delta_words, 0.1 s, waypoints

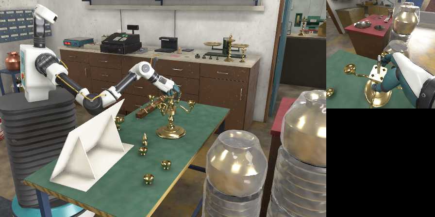R 41 494 1476, 24 84 49, 90 1 -45, 67, tips 15 6 125, 24 88 125, 7 88 125, -10 40 66, -22 39 60. Base. Camera 740, 0 37 93, 100 1 0

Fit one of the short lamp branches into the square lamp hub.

R left 13 up 44 near 26 ccw 1 open 1t500499500i500500500m500500500l500500500 B500500500
